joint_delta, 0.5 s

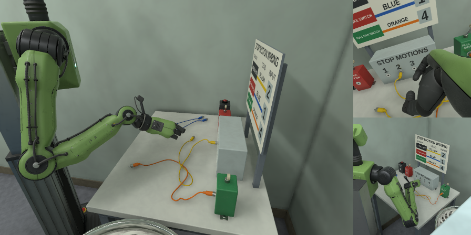R joints -17 28 130 -54 93, 470 -243 999, 62 45 -64, 61 -79 3, 14, tips 17 26 107, 17 67 108, 6 43 74, -10 40 66. Torso joints 794. Base. Camera 237 -893 1406, 30 84 -45, 94 -35 -2

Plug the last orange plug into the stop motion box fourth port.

R399660499700494501t500501500i500501500m500500500r500500501 B500500500
